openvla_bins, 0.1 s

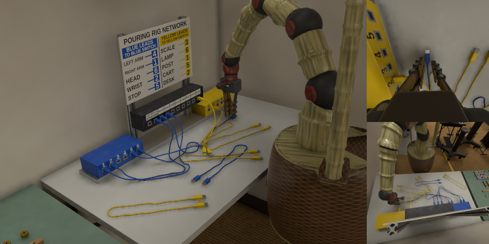R 236 -46 1927, 6 89 44, 70 28 -66, 21. Base. Camera 864, -6 -89 -44

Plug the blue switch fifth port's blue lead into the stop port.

128 129 129 128 130 129 40 128 128 128
